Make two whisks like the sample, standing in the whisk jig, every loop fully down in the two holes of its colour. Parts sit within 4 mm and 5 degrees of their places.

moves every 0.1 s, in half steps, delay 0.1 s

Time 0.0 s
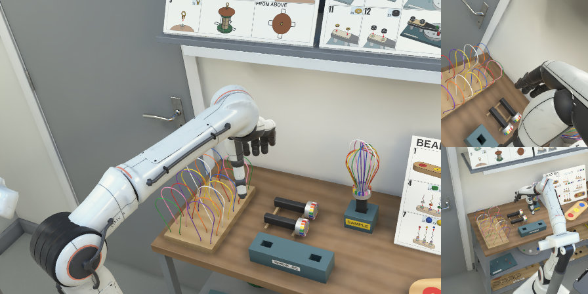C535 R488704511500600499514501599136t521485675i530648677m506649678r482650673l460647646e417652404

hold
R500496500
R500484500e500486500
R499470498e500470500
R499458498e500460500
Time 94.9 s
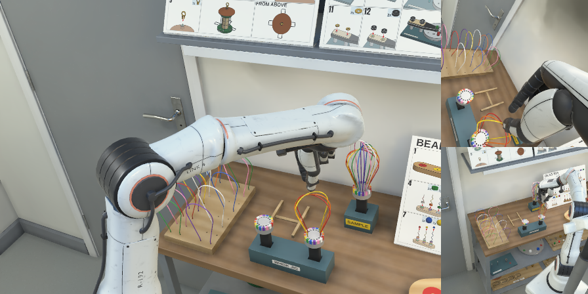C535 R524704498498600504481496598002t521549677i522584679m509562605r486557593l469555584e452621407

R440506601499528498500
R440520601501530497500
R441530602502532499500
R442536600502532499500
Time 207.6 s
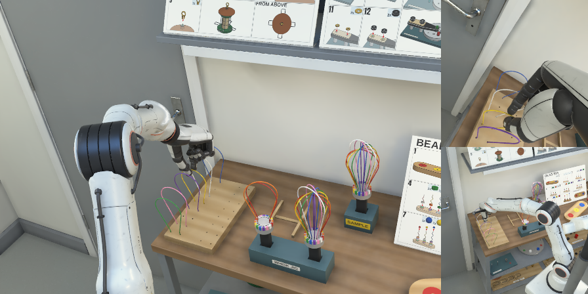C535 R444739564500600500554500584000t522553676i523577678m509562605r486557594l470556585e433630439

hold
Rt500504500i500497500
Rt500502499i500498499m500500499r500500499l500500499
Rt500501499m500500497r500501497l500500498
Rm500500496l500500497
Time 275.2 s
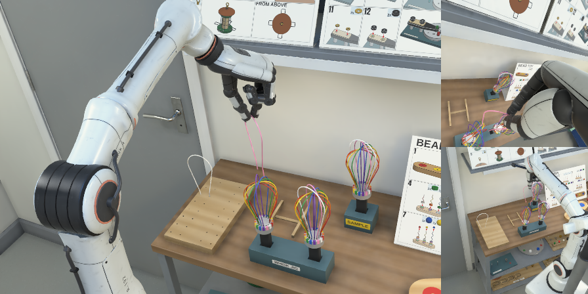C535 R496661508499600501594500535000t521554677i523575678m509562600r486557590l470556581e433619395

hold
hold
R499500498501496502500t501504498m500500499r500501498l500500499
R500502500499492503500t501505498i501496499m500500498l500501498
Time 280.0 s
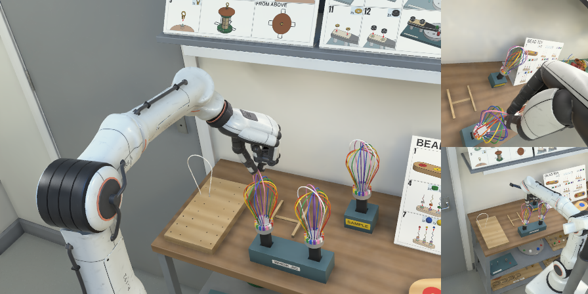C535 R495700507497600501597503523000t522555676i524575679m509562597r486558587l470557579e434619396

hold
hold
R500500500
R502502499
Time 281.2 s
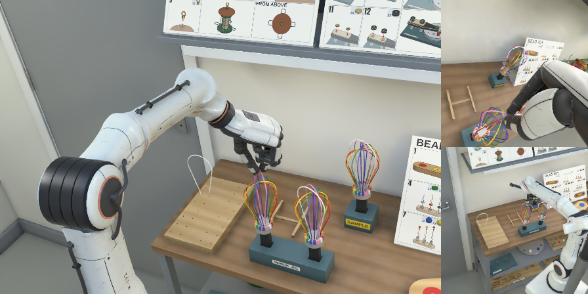C535 R497701508497600501597503523000t522555676i524575679m509562597r486558587l470557579e434619397

R499506498
R499506498
R502506499
R502506499
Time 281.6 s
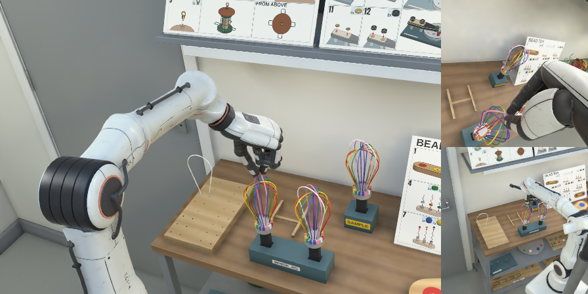C535 R496703508497600501597503523000t522555676i524575679m509562597r486558587l470557579e434619398

R502506499
R502506499t501503500l500500499
R504506500t500501500i500499500l500500499
R504506500t500499500i500501500l500500501
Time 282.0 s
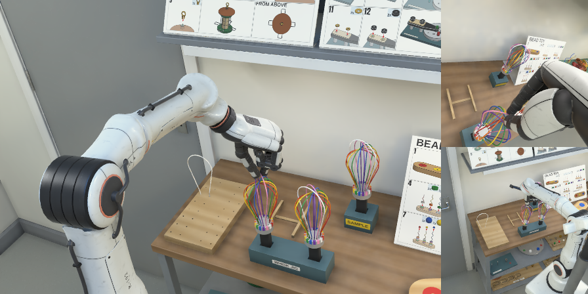C535 R497705508497600501597503523000t522555677i524575679m509562597r486558586l469557578e434619398

R503506501i500501500l500500501
Rt500498500i500502500
R499500498t500498500i500503500
Rt500494500i499508500m500500501r500500501l501500501
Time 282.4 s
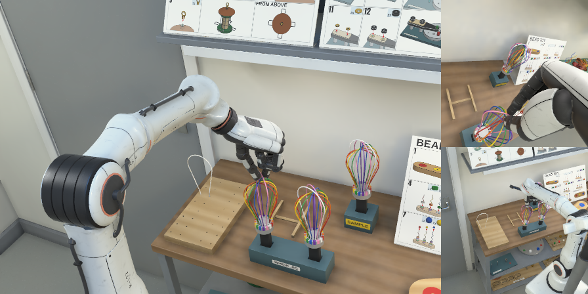C535 R497706508497600501597503523000t522553677i524577679m509562597r486558586l469557579e435619399

Rm500500504r500500503l501500502
Rt500497500i499504500m500499505r500498504l501499504
Rt500501500m500499505r500498504
R500482500t500501500m500500503r500500503
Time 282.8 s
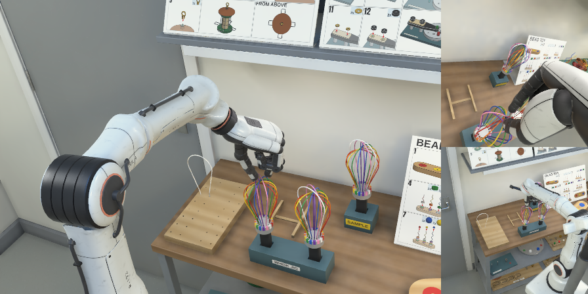C535 R497706508497600501597503523003t521548677i523584679m509562602r486557590l470556582e435619399

R496462505m500501503r500500503l500499502
R477460531500490500500
R454474562499478498500m500500501
R439496583499472498500
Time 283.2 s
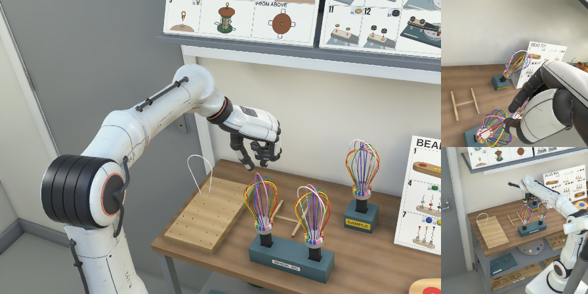C535 R494699513497600501596502528003t521549677i523584679m509562605r486557593l469555585e435619399

R432514592502468499500
R432532594502466499500
R432544592502466499500
R434552591503466501500
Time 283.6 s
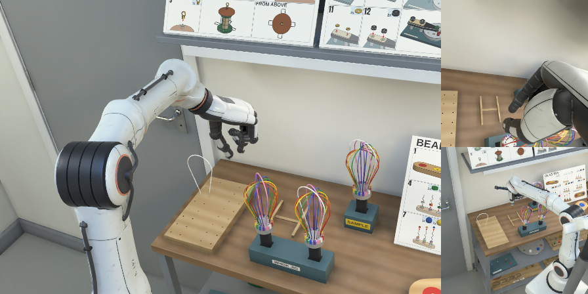C535 R479704533499600499586501550002t521549677i523583679m509562605r486557593l469555585e436620410

R434554591503466501500
R436554590503466501500
R435554588506466501500
R437550584506468501500
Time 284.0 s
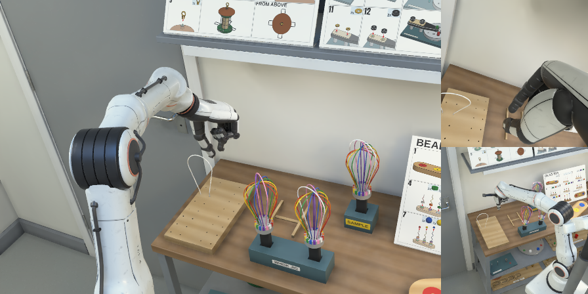C535 R467714550500600498573502568002t521549677i523583679m509562605r486557593l469555585e436624425

R444546577504472500500
R455538561504478500500
R465528546504484502500
R473520536504492502500
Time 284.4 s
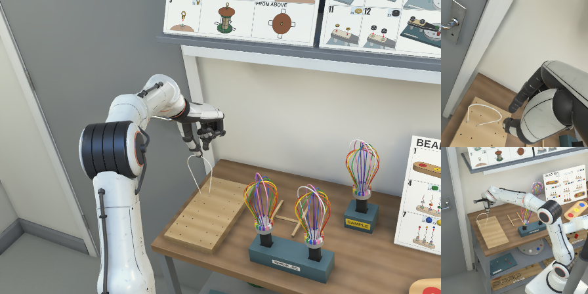C535 R453725568501600498556501583002t521549677i523583679m509562605r486557593l469555585e435630438

R481518530
R487512520
R494504506
hold
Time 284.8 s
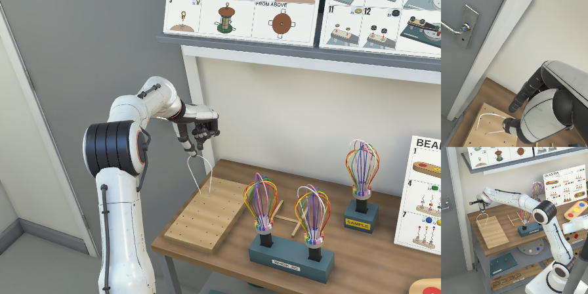C535 R449729574500600499554501584002t521549677i523583679m509562605r486557593l469555585e434633445

hold
hold
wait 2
R503498498
hold
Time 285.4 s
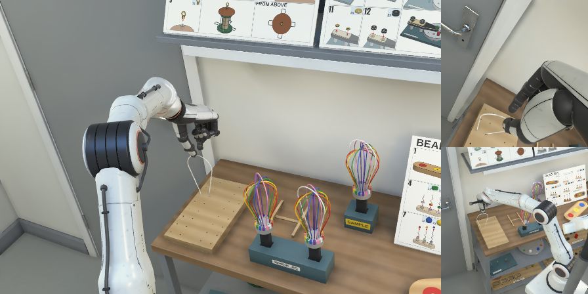C535 R449729574500600500554500584002t521549677i523583679m509562605r486557593l469555585e434633444

hold
R501496497
hold
R501498497
R500508496
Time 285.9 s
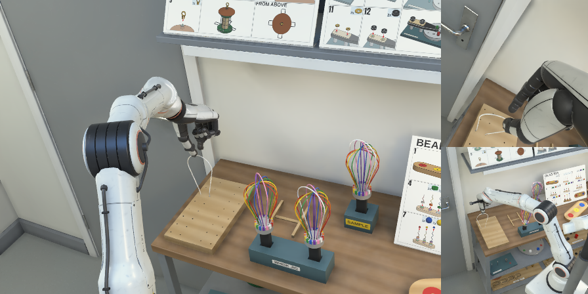C535 R450729574500600500554500584002t521549677i523583679m509562605r486557593l469555585e434633444

R497520495
R497524495
R500520496
hold
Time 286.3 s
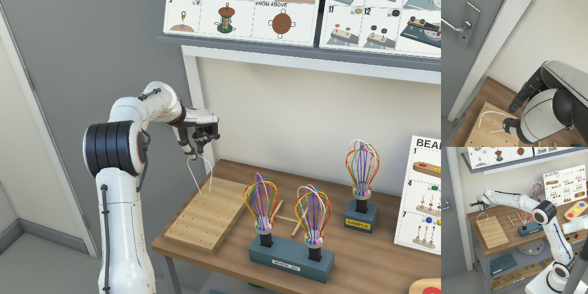C535 R449732574500600500554500584002t521549677i523583679m509562605r486557593l469555585e434634445

R501502497
hold
Rt500505500i500494500
hold
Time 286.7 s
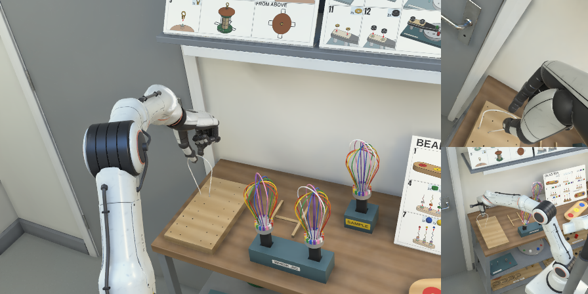C535 R449734574500600500554500584002t521549677i523583679m509562605r486557593l469555585e434634445

Rt500505500i501493499
Rt500505500i501494499
Rt500504500
Rt500501499i500499499
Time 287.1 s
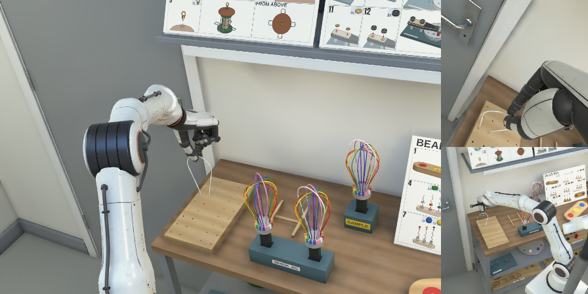C535 R449734574500600500554500584000t521555677i523576679m509562605r486557593l469555585e434634445

Rt500502499i500498499m500500498r499501498l501501498
Rm500500496r499501497l501501497
Rt500503499i500497499m500500496r500501497
Rm500500497r500501497l500500498
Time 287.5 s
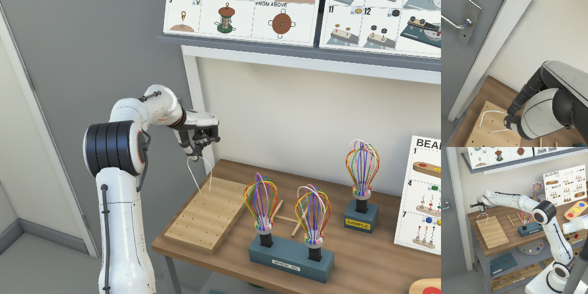C535 R449734574500600500554500584000t521555677i523576678m509562602r486557591l470556582e434634445

hold
R501498497
R500498496
R500496496
R501494497
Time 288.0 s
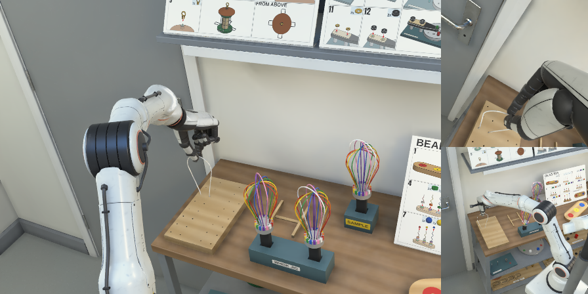C535 R449734573500600500554500584000t521555676i523576678m509562600r486558589l470556581e434634445

R501490497
R501484497
R501476497
R502466496
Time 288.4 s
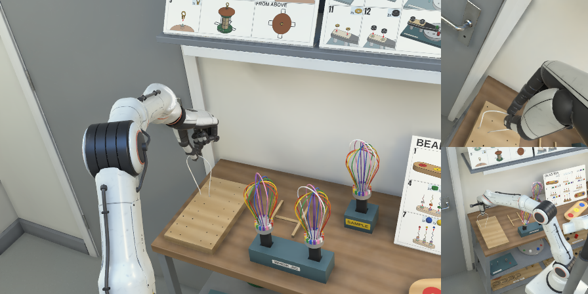C535 R449732573500600500554500584000t521555676i523576678m509562600r486558589l470556581e434633444

R506462494
R519464488
R534468479
R554464466
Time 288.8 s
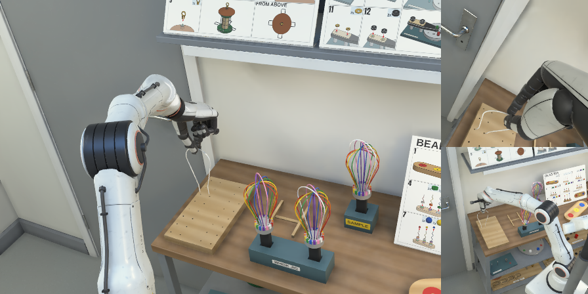C535 R449726573500600500554500584000t521555676i523576678m509562600r486558589l470556581e435632442

R565456453500502500500
R563436442500506500500
R551422435500510500500
R542414431500510500500
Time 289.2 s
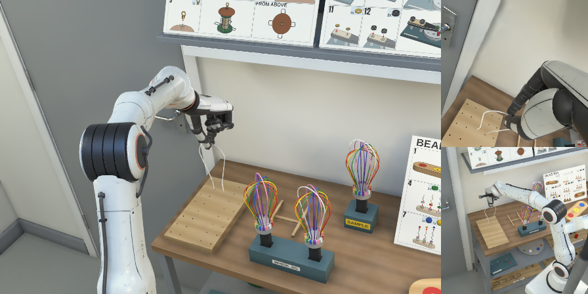C535 R463715563500600501556500583000t521555676i523576678m509562600r486558589l470556581e438626432

R539410431498510501500
R539410431497512499500
R539412431497512499500
R537414430497510499500
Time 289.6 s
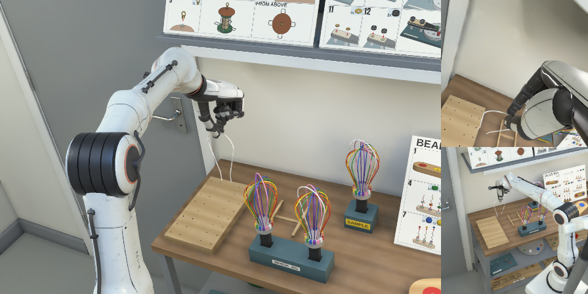C535 R472696549500600502563499578000t521555676i523576678m509562600r486558589l470556581e437621417

R538410429497512499500
R539410431497512499500
R539412434496510500500
R537414435496510500500
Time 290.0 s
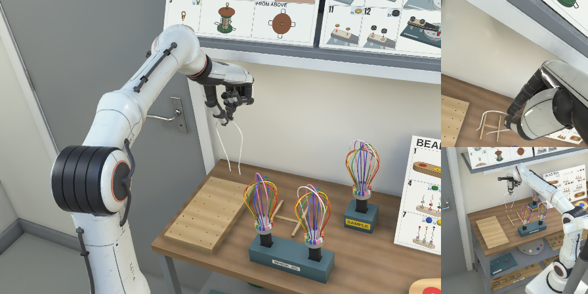C535 R479680536500600502568499573000t521555676i523576678m509562600r486558589l470556581e436619404

R535422436498510501500
R536432437497510499500
R534450441497510499500
R529476449497508499500
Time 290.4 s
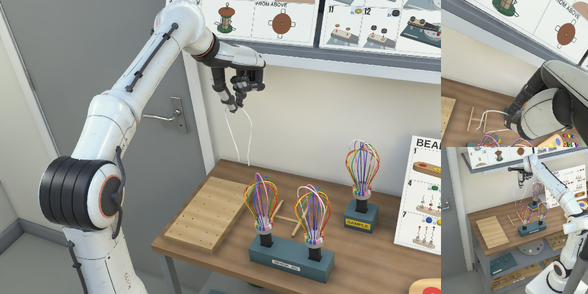C535 R488661520499600502574499567000t521555676i523576678m509562600r486558589l470556581e434619397

R526494455
R518506465497502499500
R515508474
R509506485500502500500
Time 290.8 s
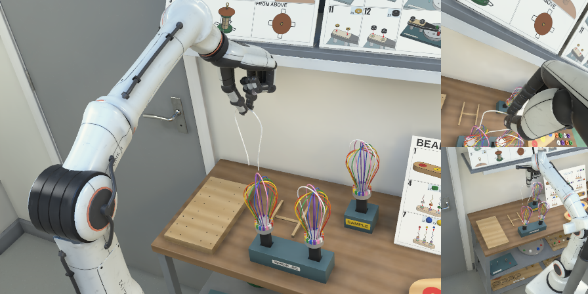C535 R494658511499600501577500564000t521555676i523576678m509562600r486558589l470556581e432619392

R505502490500502500500
R501500494497502499500
hold
hold
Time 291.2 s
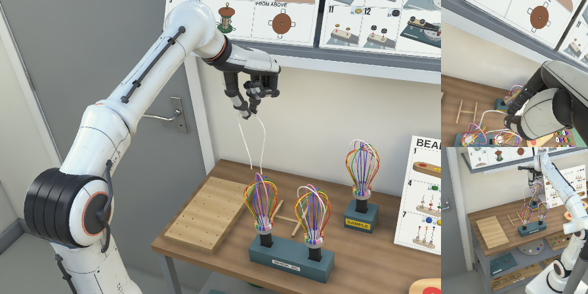C535 R495659508499600501578500563000t521555676i523576678m509562600r486558589l470556581e431619391

hold
hold
hold
hold
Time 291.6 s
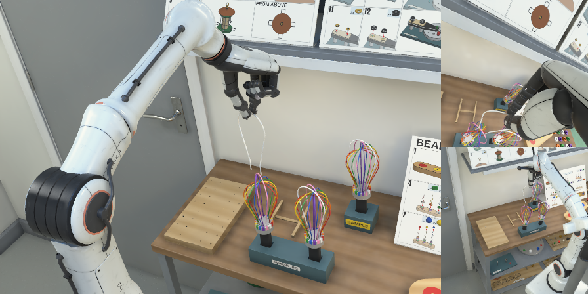C535 R495659508500600500578500563000t521555676i523576678m509562600r486558589l470556581e432619391

R500500500
hold
Rt501503500m500500499l501500499
hold
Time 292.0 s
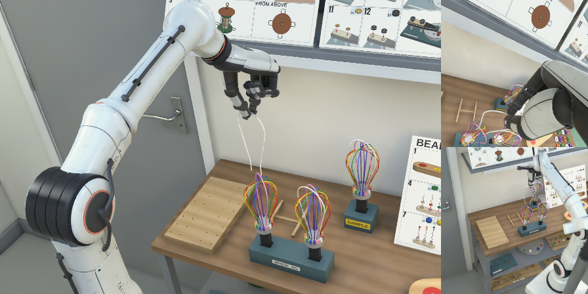C535 R495659509500600500578500563000t521555676i523576678m509562600r486558589l470556581e432619391

hold
R500502500503492501500
R503506501503484501500t501504498i501496499r500500499
R504508502501480502500m500500499l500501499
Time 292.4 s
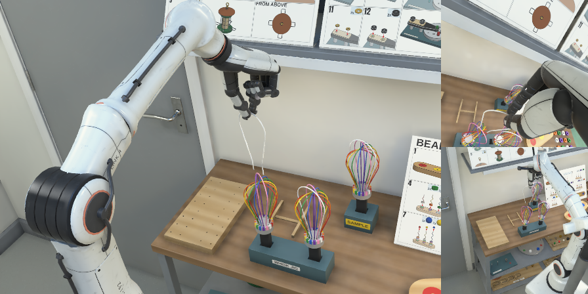C535 R495659509500600500577500564000t522555677i523576678m509562600r486558589l470556580e431619391

R504508502501480502500m500500498r500500498l500501498
R504508502501480502500
R504508500503484501500
R502514499503500501500
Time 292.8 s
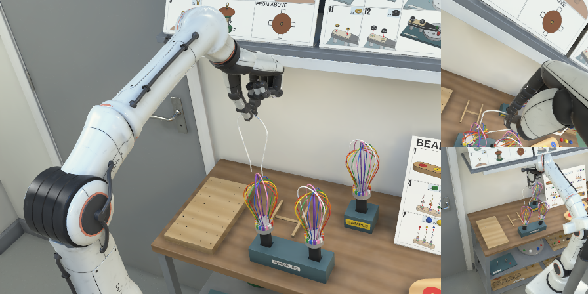C535 R496661509498600501565501576000t522556676i524576678m509562598r486558587l469557579e431619391

R499516498501514502500
R499518498500522500500
R502520499500524500500
R499518498500522500500
